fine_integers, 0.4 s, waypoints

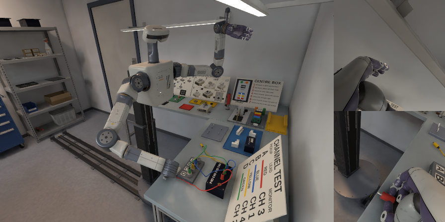R 342 -311 -5, -31 -6 -95, -19 98 0, 1, tips 18 34 105, 19 58 107, 6 43 69, -10 40 61, -21 40 55. L 509 245 722, 34 -93 -14, -92 -36 16, 96, tips 15 12 123, 21 -106 124, 4 -106 125, -13 -107 122, -28 -104 102. Base. Camera 763 -825 722, -55 72 -43, 81 58 -6
34158,-31112,-518,2708,-28034,453,146,1789,3420,10514,1869,5820,10674,609,4312,6893,-963,3983,6127,-2078,3981,5511,50904,24466,72188,16336,-9509,12652,9600,1503,1197,12309,2112,-10564,12425,398,-10617,12531,-1257,-10692,12154,-2815,-10436,10223,0,0,0

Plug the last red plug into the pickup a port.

34124,-31117,-290,2699,-27991,499,89,1902,4273,10144,2013,4932,10297,611,4313,6459,-961,4031,5803,-2081,3974,5284,50886,24424,72175,16331,-9515,12652,9600,1502,1195,12309,2112,-10563,12425,398,-10616,12531,-1257,-10692,12153,-2815,-10436,10223,0,6,0
